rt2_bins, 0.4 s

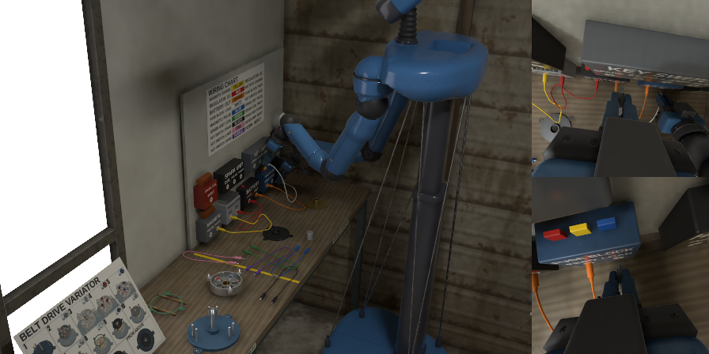R 612 -196 61, 49 0 -87, 0 -100 0, 11. L 603 -34 220, 46 -2 -89, -5 -100 0, 11. Base. Camera -474 2189 1256, 40 -82 -41, -90 -44 1

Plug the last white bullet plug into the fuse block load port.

0 130 127 126 128 128 128 254 128 127 127 128 128 128 254 128 128 128
